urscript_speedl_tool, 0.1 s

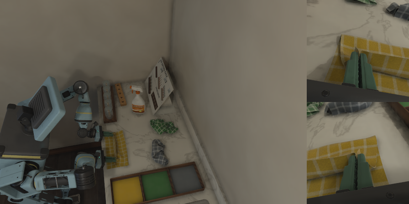R -251 1361 799, 90 39 20, 22 0 -98, 2. L -295 1361 1006, 90 39 21, 23 0 -97, 2. Base. Camera 1396, 1 71 70, 100 -1 0

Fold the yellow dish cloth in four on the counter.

speedl(in_tool([0.014, 0.003, -0.046, 0.00, 0.00, 0.00]), a=5) # right
rq_move(251) # right
speedl(in_tool([0.007, -0.003, -0.037, 0.00, 0.00, 0.00]), a=5) # left
rq_move(254) # left
set_base([0.000, 0.000, 0.00])
